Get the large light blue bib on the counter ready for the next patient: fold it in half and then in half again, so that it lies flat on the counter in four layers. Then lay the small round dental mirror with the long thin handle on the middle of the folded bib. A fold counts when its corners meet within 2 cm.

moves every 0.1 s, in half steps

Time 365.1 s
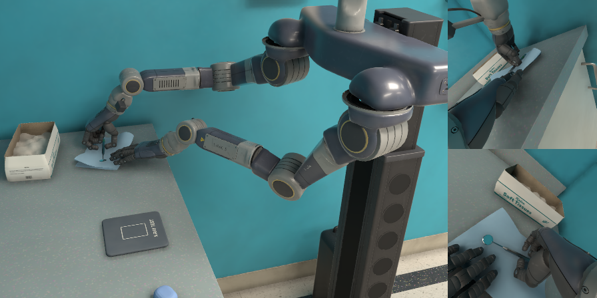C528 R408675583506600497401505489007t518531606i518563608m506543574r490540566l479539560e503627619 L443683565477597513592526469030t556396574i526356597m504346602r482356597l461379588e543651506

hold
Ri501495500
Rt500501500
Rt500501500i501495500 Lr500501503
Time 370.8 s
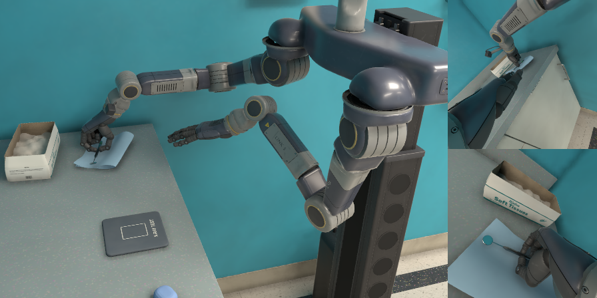C528 R405675579505600493400505508000t517536606i519555608m506545565r490542557l479541552e500627617 L488662554478597512592524471030t556396574i526356597m504347602r482356598l461379588e565666493

Rt500498499i499503499m500499505r501498503l500500503
Rt500495501i499507499m500498508r500499506l500499503
Rt500494502i499508500m500499507r500499504l501498506
Rt500496501i499507501m500500505r500500503 L503498499
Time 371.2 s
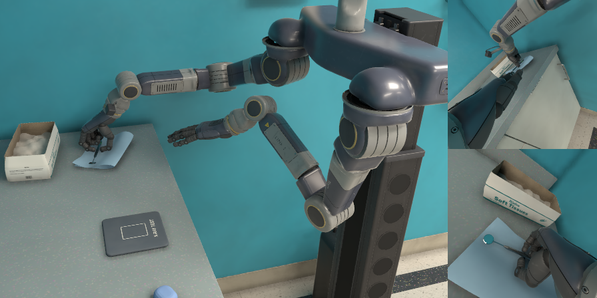C528 R405675579505600493400505508006t517531607i518562607m506543573r490540563l479539558e500627617 L488662554478597512592524471030t556396574i526356597m504347602r482356598l461379588e565666493

Ri499505501r500500502
R503496499r500500502 Ll500501501
R503494499r500500502
R503492499 Ll499498497
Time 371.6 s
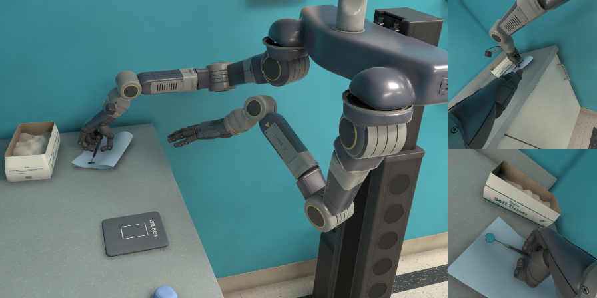C528 R406675579505600493400505508009t517530607i517566608m506543574r490540565l479539559e500627617 L488662554478597512592524471030t556396574i526356597m504347602r482356598l461381590e565666493

R503492499i500499500r500500501 Ll499496495
R503492499i500498500
R503488499
R501484498
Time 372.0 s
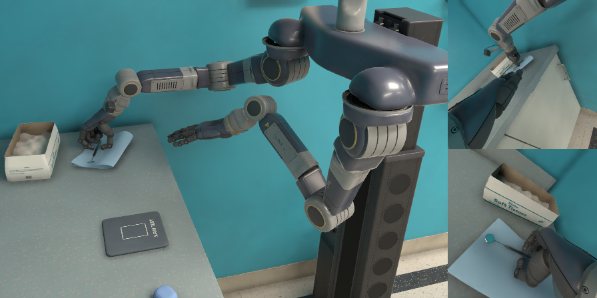C528 R406673579505600493400505508009t517530607i518564608m506543574r490540566l479539559e500626617 L488662554478597512592524471030t556396574i526356597m504347602r482356598l460379588e565666493

R501478498
R502468501502496501500
R503458503504494500500
R498450518508488501500
